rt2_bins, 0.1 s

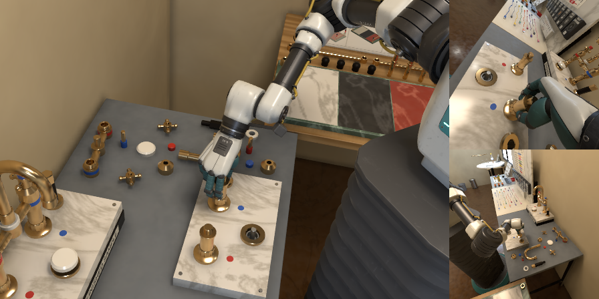R 289 -346 86, 0 1 -100, 85 53 0, 22, tips 14 27 124, 24 64 125, 5 64 125, -10 42 57, -22 41 52. Base. Camera 701 304 938, -39 -62 -69, -88 46 8

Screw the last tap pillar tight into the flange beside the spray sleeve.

0 128 128 128 128 127 111 237 128 128 128 128 128 128 128 128 128 128 128 128 128 128 128 128 128 128
